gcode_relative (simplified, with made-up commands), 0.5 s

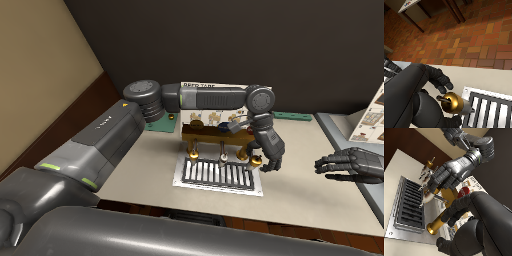R 252 -387 222, 14 38 -91, 31 86 41, 26, tips 15 26 124, 24 67 126, 7 68 126, -10 40 66, -21 39 60. L 280 -195 198, 0 0 -100, 72 70 0, 46, tips 14 -16 124, 24 -77 125, 6 -78 125, -10 -40 63, -22 -39 59. Base. Head 7 52. Camera 76 4 622, 60 8 -80, 12 -99 -1

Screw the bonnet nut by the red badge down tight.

T1 G91 G1 X0.1 Y0.3 Z0.1 A0.0 B0.0 C0.0 S26.4
T2 G91 G1 X-0.2 Y0.8 Z-0.7 A-0.1 B-0.2 C41.8 S46.4
T2 M100 (ring) 0.0 0.0 1.1
